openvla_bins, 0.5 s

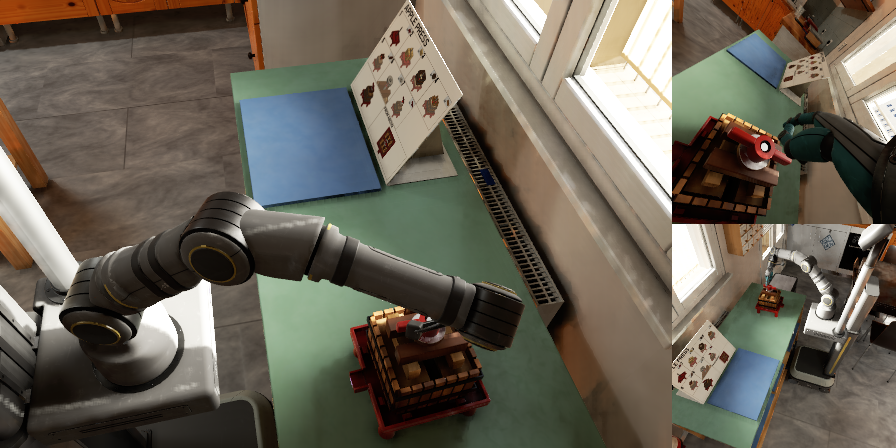R 164 146 807, -4 65 76, 9 -75 65, 0, tips 27 66 79, 24 92 102, 5 34 54. Base. Camera 987, 1 -63 -78

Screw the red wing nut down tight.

120 121 135 133 99 86 0 128 128 128 128 128 128 128 128 128 128 128 128
